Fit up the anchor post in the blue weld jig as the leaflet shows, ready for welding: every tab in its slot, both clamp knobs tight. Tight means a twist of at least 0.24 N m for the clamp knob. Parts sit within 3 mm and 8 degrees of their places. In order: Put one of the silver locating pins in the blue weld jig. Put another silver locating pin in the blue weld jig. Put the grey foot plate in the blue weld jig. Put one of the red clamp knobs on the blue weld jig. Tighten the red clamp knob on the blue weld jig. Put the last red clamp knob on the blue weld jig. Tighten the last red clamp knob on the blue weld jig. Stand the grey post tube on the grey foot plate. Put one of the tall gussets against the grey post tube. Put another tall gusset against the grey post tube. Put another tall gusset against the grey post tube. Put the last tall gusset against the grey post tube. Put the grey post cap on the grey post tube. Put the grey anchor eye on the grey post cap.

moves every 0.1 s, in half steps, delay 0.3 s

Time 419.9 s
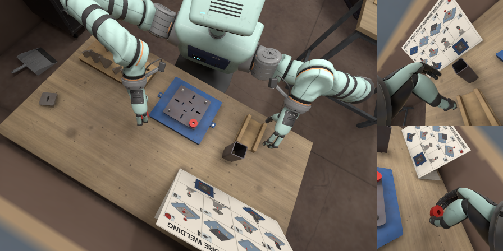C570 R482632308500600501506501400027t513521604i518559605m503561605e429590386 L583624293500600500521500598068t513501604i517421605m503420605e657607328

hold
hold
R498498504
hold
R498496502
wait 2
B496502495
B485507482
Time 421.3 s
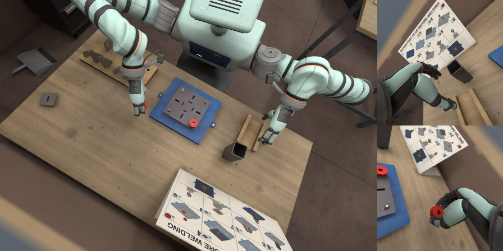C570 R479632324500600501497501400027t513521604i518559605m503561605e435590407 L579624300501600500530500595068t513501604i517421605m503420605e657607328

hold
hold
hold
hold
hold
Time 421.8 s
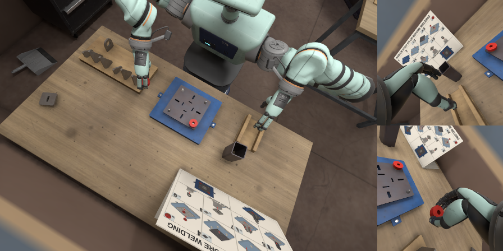C570 R480633338500600501489501401027t513521604i518559605m503561605e443591424 L577624305500600500538500593068t513501604i517421605m503420605e656607327

hold
hold
hold
hold
hold
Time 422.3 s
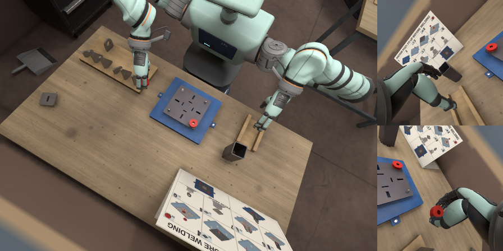C570 R480632338500600501489501401027t513521604i518559605m503561605e442590425 L578624306500600500538500593068t513501604i517421605m503420605e656607328

R502490506 L502492506
R502476506e494502494 L502476506e498484500
R502458506498500502500e492496492 L502458506498500502500e500468502
R502446506e496482494 L502446508e500456502
R502446506t500517495m501494498e500474494 L502446508e496452502
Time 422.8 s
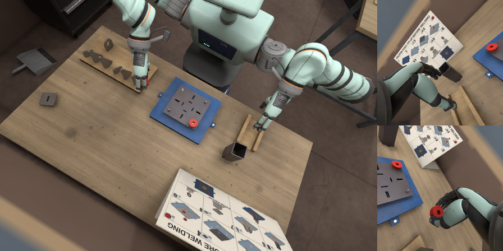C570 R480630338500600501489501401027t513521604i518559605m503561605e442591425 L578622306500600500538500593068t513501604i517421605m503420605e656605328

R500456502e502474494 L500454502e496454502
R498470496e502478492 L498466496500500498500e498458502
R496484494502500498500e500482494 L496482494e500462504
R498498498e498498494 L496496496502500500500
Re496510494
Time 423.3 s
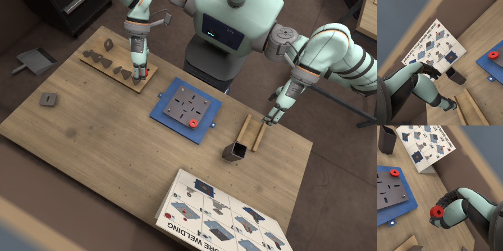C570 R480617339499600500489500401027t512521604i518559605m503561605e442584424 L578609307500600499538501593068t513501604i517421605m503420605e656593330

hold
hold
hold
R510498506498498500500
R520506506498494500500
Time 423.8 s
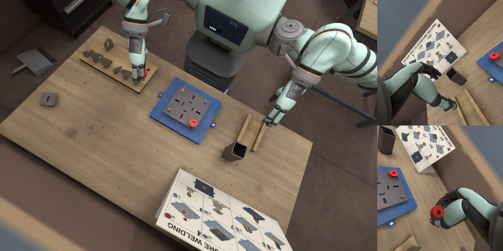C570 R480618338500600501489501401027t512521604i518559605m503561605e442584423 L577609306500600500538500593068t513501604i517421605m503420605e657590330

R532516510500490500500
R542522514500488500500
R550528516500484500500
R554530516500482500500t502517495
R554530516500484500500
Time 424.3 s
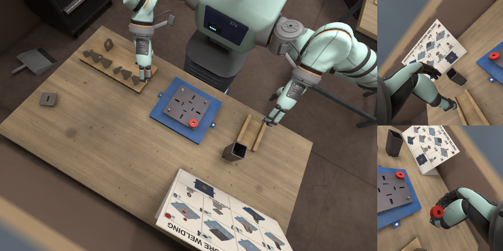C570 R486622340500600500496500400027t512521604i518559605m503561605e441585422 L577609306500600500538500593068t513501604i517421605m503420605e657590330

R554530518500484498500
R554532518500482498500
R552534518500482500500
R552534518500482500500
R552534516498484498500
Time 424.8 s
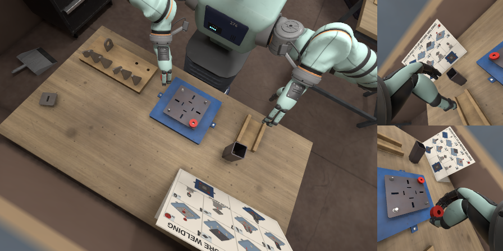C570 R501631344500600500512500401027t512521604i518559605m503561605e442588416 L577609306500600500538500593068t513501604i517421605m503420605e657590330

R548536514498484498500
R540540514500486500500
R526544510500492500500
R512544504t503518495
R504536502
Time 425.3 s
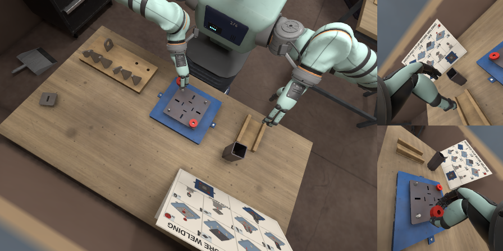C570 R516644348499600500528500404027t512521604i518559605m503561605e444593408 L578609306500600500538500593068t513501604i517421605m503420605e657590331

R500522502
R500510502
hold
hold
hold
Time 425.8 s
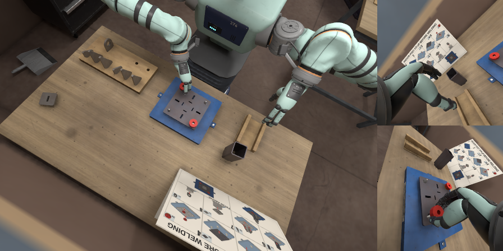C570 R516651348500600500528500404027t513521604i518559605m503561605e444598405 L577609306500600500538500593068t513501604i517421605m503420605e657590331

R498498502
R498500504
R498502504
R500504502
hold
R500502502
hold
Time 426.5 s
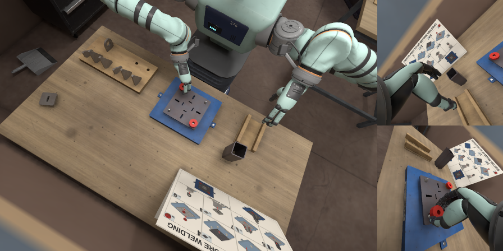C570 R516652348500600500528500404027t513521604i518559605m503561605e444599405 L577609306500600500538500593068t513501604i517421605m503420605e657590331

R500500502
R500500500
R500502500t500513497i499493499m501496500
R500498502t500515495i499492498m501496499
Rt500516495
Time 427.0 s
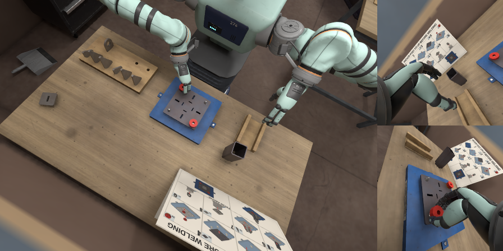C570 R516653348500600499528499404027t514520604i518558605m503560605e444599405 L577609306500600500538500593068t513501604i517421605m503420605e657590331

Ri500491498
Rt500516496m500495499
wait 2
R502498500500502500500t500518494i499489497m500494498
R502498500500510500500
R500500500500520500500
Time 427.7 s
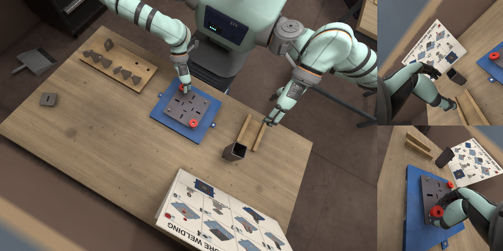C570 R516653348500600499528499404027t513520604i518559605m504561605e444599405 L577609306500600500538500593068t513501604i517421605m503420605e657590330

R500500500500532500500t501519495i500490498
R500498500500544500500
R500500500500556500500
R500500498500562500500
R500500500500564500500
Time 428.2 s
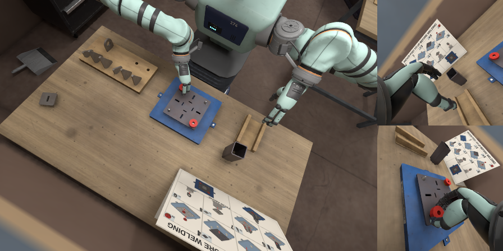C570 R516653348500600500509499400027t512520604i518558605m503560605e447597401 L578609306500600500538500593068t513501604i517421605m503420605e657590330

R500500500500566500500
R500500500500566500500
R500500500500566502500t504519495
R498500502502566502500
R498498502500566500500
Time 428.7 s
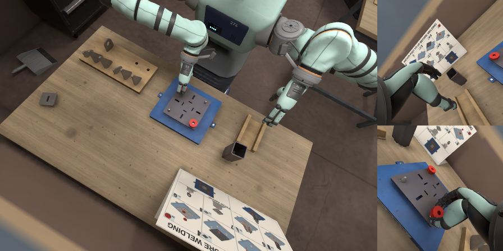C570 R517653347501600499451500413027t511520604i518557605m503560605e460591389 L578609306500600500538500593068t513501604i517421605m503420605e657590330

R498500502500564500500
R498500502500564500500
R500500502500566500500
R500500502500566500500
R498500502500564500500
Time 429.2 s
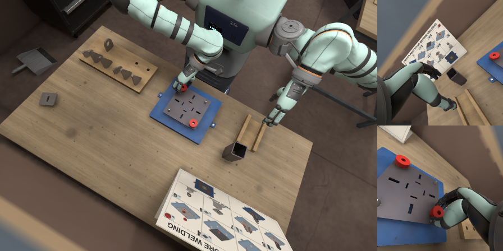C570 R516653346500600499407500463027t512520604i518558605m503561605e472589380 L578609306500600500538500593068t513501604i517421605m503420605e657590330

R498500502500564500500
R498500504500566498500
R500500504500564498500
R500500504500554500500
R500500504500544500500t503518495i498488497
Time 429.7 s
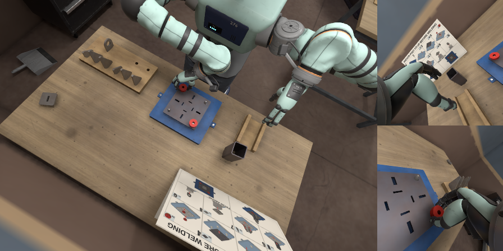C570 R516653346500600499402500519027t512521604i518559606m503561605e478591376 L578609306500600500538500593068t513501604i517421605m503420605e657590330

R500500504500532498500
R500500504500522498500
hold
hold
R502498504
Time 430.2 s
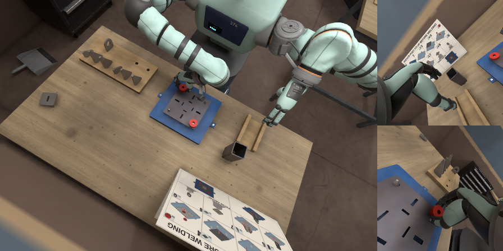C570 R515653346500600499419500559027t514521604i517559606m503561605e478595375 L577609306500600500538500593068t513501604i517421605m503420605e657590331

R500496504
hold
R500496504e504492500
Rt500515495i500489497m501494499
Rt500517495i500488497
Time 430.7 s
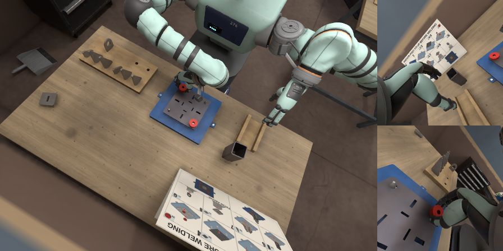C570 R515653346500600499420500560027t514521604i517559606m503561605e478595375 L578609306500600500538500593068t513501604i517421605m503420605e657590331

hold
R500496502
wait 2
Rt499516495i499490497
Rt499507499i499500501m500491494
Rt499492502i499513502m500477479
Rt499478501i498523500m501475467
Rt499472499i496523498m500477461
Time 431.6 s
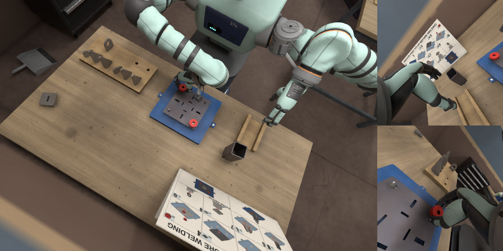C570 R515653346500600499420500560027t514521604i517560606m504561605e479593375 L578609306500600500538500593068t513501604i517421605m503420605e657590330

R506492498500500500500t499477497i497515497
R512490494t500486497i498509497m501483472
Ri499505498
Ri499503499m501499497
Rt500499500
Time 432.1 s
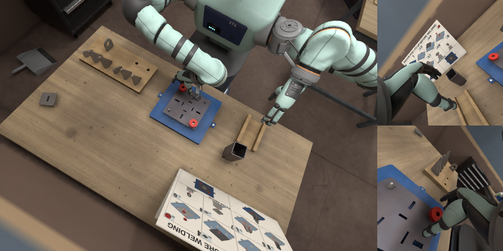C570 R516653346500600500420500560059t513491603i514587604m505537565e479593375 L578609306500600500538500593068t513501604i517421605m503420605e657590331

R496498506t500510502i500488502
Rt500517502i500482502
R504498504t500515501i500484501e506492500
R504498506t500510500i500489500
Rt500508499i500496500
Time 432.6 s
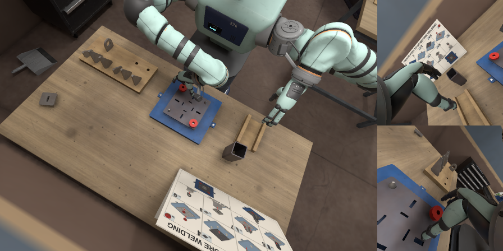C570 R515653347500600500420500560047t513497605i513578605m505536563e479593375 L577609306500600500538500593068t513501604i517421605m503420605e657590330

Rt500505500i500497500
Rt499500500
Rt500504500i500493500m500500499
Rt500501500i499500500m500501500
Rt500505499i500495499
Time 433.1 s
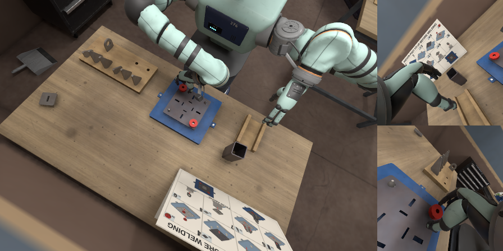C570 R516653347500600500420500560030t513509605i513568605m505536562e479592375 L577609306500600500538500593068t513501604i517421605m503420605e657590330

Rt500500499i500503500
Rt500504500i500495500
Rt500504500m500499500
Ri500495500
Rt500504500i500500499
Rt500504500i500501500
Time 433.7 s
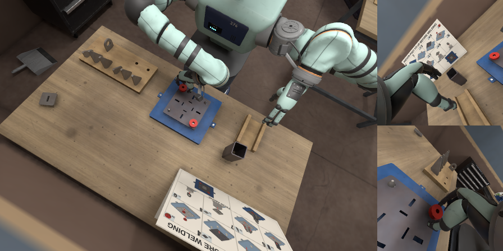C570 R516653347500600500420500560023t513514604i513563605m505537562e479592375 L578609306500600500538500593068t513501604i517421605m503420605e657590330

hold
Rt500504500
hold
Rt499500500i500498500
Rt500503499i501494499m500500499
Rt500507498i501490498m500500497
Rt501509498
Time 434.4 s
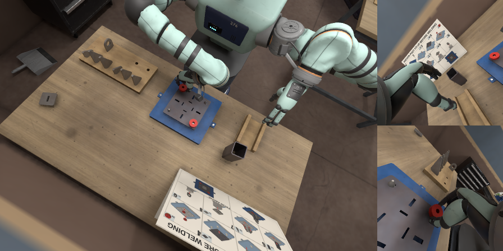C570 R516653347500600500420500560017t513520604i513562605m506536561e479592375 L578609306500600500538500593068t513501604i517421605m503420605e657590330

Rm500500497
Rm500500497
Ri501491499
Rm500500497
hold
hold
Rt500509498m500500498
hold
hold
Rm500501499
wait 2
